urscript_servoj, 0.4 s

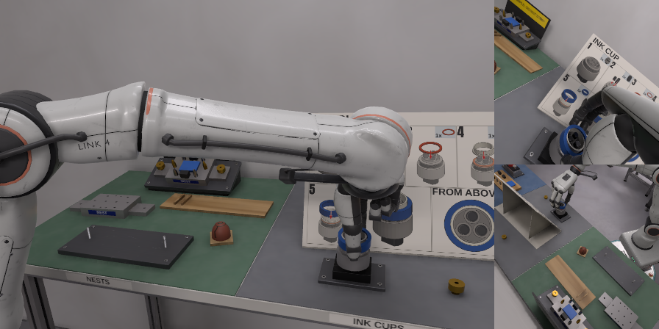R joints 42 16 87 28 76 -105, 620 -268 966, 18 7 -98, 89 42 19, 51, tips 21 29 176, 34 102 178, 8 102 177, -14 57 87, -30 57 79. Torso joints 326. Camera -6 -560 1350, 72 62 -33, 64 -77 -6
servoj([0.7298, 0.2710, 1.5134, 0.4896, 1.3219, -1.8392])
rq_move(159)
set_thumb([0.021, 0.029, 0.176])
set_index([0.034, 0.102, 0.178])
set_middle([0.008, 0.102, 0.177])
set_ring([-0.014, 0.057, 0.087])
set_little([-0.030, 0.057, 0.079])
set_torso([0.326])

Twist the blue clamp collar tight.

servoj([0.7007, 0.2837, 1.4605, 0.3905, 1.3399, -1.7627])
rq_move(186)
set_thumb([0.024, 0.058, 0.169])
set_index([0.032, 0.087, 0.175])
set_middle([0.009, 0.088, 0.174])
set_ring([-0.014, 0.059, 0.081])
set_little([-0.030, 0.058, 0.074])
